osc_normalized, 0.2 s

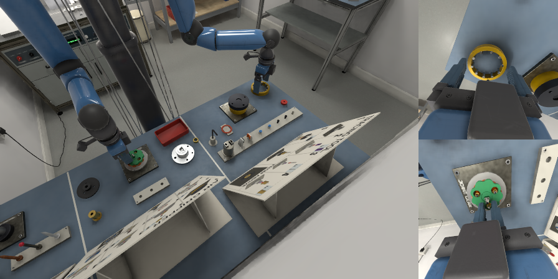R 377 -203 63, 4 0 -100, 100 -1 4, 16. L 351 492 38, 0 0 -100, 37 -93 0, 94. Base. Camera 862 -121 680, -50 28 -82, 56 83 -5

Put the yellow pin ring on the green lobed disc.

[0.000, 0.000, 0.000, 0.000, 0.000, 0.000, 0.66, -0.008, 0.011, -0.014, 0.000, 0.000, 0.000, -1.00, 0.000, 0.000, 0.000]
